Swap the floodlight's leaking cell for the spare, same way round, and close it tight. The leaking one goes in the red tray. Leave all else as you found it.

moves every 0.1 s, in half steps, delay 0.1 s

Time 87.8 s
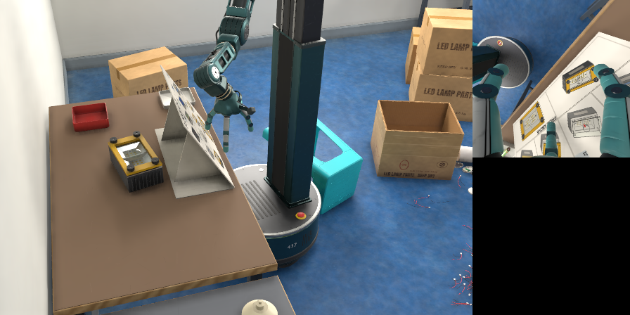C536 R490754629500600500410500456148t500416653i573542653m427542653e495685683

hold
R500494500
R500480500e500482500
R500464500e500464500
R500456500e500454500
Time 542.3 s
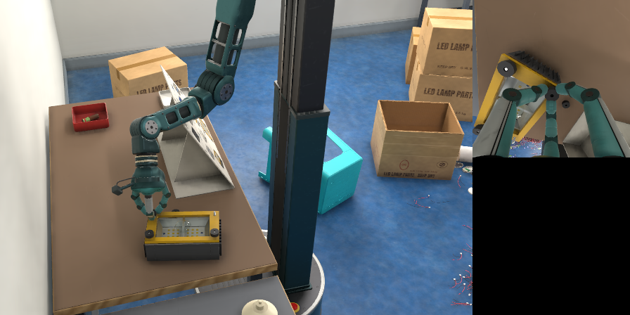C536 R438758535500600500491500600018t500484652i515509652m484509651e482694601

R502500504500498500500t500505498i494496497m505496497
R502500504500494500500t500499500i501500500m499500500
R502500504500480500500t500499500
R502500504501460498500t500499500i501501500m499501500
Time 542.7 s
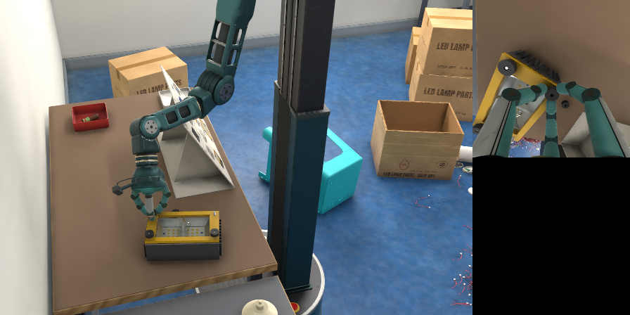C536 R438758535500600499487501599021t500482652i517510653m483510652e482694601

R500498503503430500500t500498500i501501500m498501500
R500496503502404501500t500495499i504502499m495503500
R499494502500390500500t500491499i508504500m493504501
R497496500500386497500i506504500m495503501
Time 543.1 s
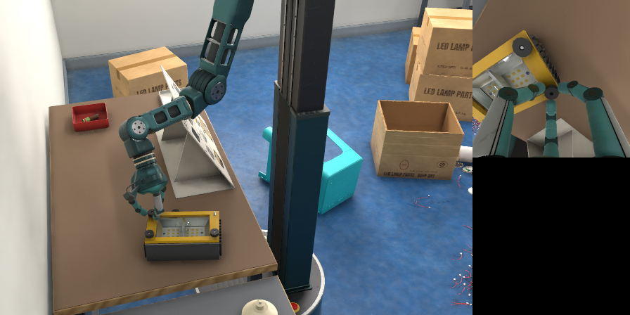C536 R438757536499600500437499578029t500478652i520511652m479512652e476691596

R497498497501384498500t500496500
R500498497501386498500
R500498497500386500500
R500498500500386500500
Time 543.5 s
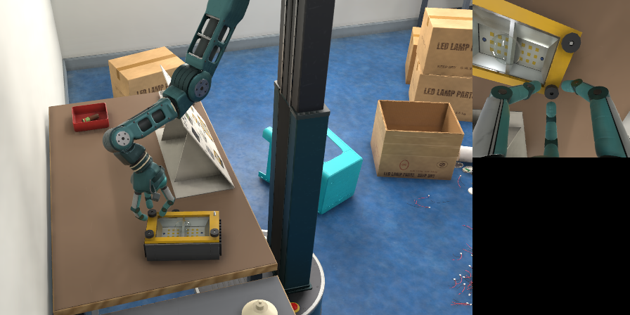C536 R438757536500600500400500507040t500472652i525514652m476514652e466682585

R500498500502386501500
R501498498502386501500
R500498497500386500500
R501500498501386498500
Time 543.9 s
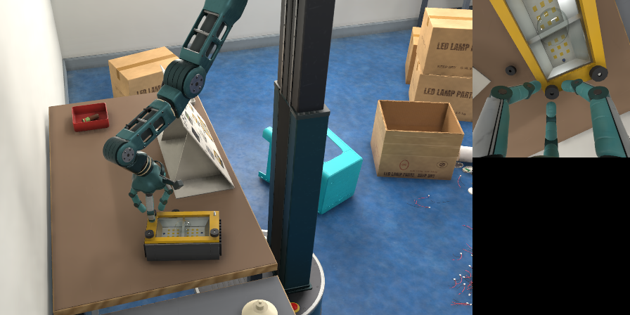C536 R438757536500600499427499431040t500472652i525514652m476514652e462673573

R501500498502386501500
R501500498500386503500
R502500501500386503500
R502500501500384500500
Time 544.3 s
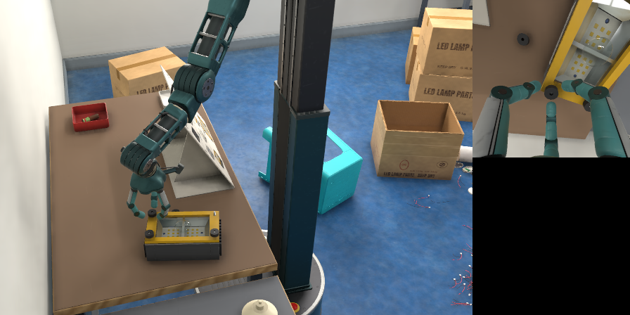C536 R438757536500600500501500400040t500472652i525514652m476514652e469675571

R500500500500386500500
R500500500499386502500
R500500500499386502500
R502502501499386502500
